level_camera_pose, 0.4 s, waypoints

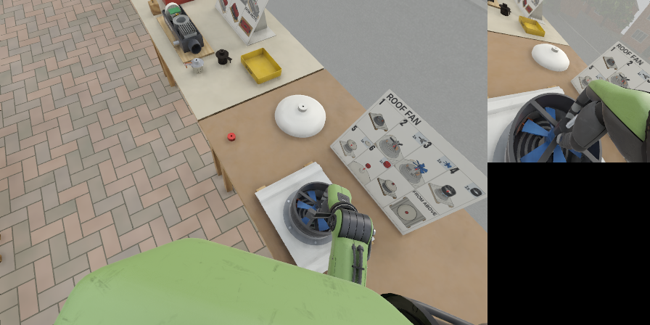R 245 708 219, -8 100 4, 41 -1 91, 14, tips 16 26 125, 16 65 125, 6 45 70, -10 42 62. Base. Camera 867, 0 89 46, 100 0 0
R561677305492600504541499591014t500500500i500500500m500500500r500500500 B500500500

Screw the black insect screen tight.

R561677305492600504540500592021t495496499i505504500m500500499r500500499 B500500501
